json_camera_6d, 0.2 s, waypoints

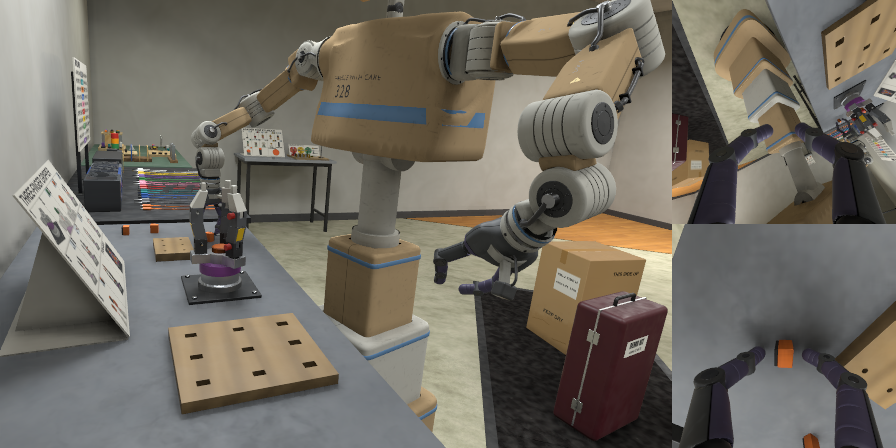R -396 30 1400, -8 97 24, -51 17 -84, 43, tips 0 -30 146, 0 29 147. L 179 88 675, -34 52 78, -91 -39 -13, 25, tips 0 21 146, 0 -20 147. Base. Camera 422, 8 -97 -24
{"right": {"position": [-0.396, 0.030, 1.400], "rotation": [0.856, 0.188, -0.482, -0.512, 0.171, -0.842], "gripper": 0.043, "thumb": [0.000, -0.030, 0.146], "index": [0.000, 0.029, 0.147]}, "left": {"position": [0.179, 0.088, 0.675], "rotation": [-0.239, 0.759, -0.605, -0.910, -0.393, -0.133], "gripper": 0.025, "thumb": [0.000, 0.021, 0.146], "index": [0.000, -0.020, 0.147]}, "base": [0.000, 0.000, 0.000]}

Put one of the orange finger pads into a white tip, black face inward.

{"right": {"position": [-0.396, 0.032, 1.400], "rotation": [0.855, 0.191, -0.482, -0.512, 0.170, -0.842], "gripper": 0.042, "thumb": [0.000, -0.030, 0.146], "index": [0.000, 0.029, 0.147]}, "left": {"position": [0.179, 0.088, 0.675], "rotation": [-0.239, 0.759, -0.605, -0.910, -0.393, -0.132], "gripper": 0.025, "thumb": [0.000, 0.021, 0.146], "index": [0.000, -0.020, 0.147]}, "base": [0.000, 0.000, 0.000]}
